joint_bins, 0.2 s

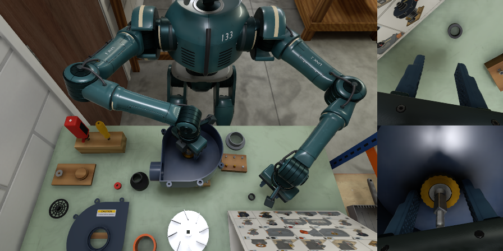R joints 104 25 -104 105 -80 79 119, 414 -57 933, 0 0 -100, 66 75 0, 59. L joints 87 40 -98 82 -91 80 -8, 531 229 854, 0 0 -100, -78 -63 0, 43. Torso joints 356. Base. Camera 715 -49 1635, -50 -1 -87, -2 100 -1

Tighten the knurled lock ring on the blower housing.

126 129 130 129 126 130 45 136 128 128 128 128 128 128 128 99 128 128 128 128
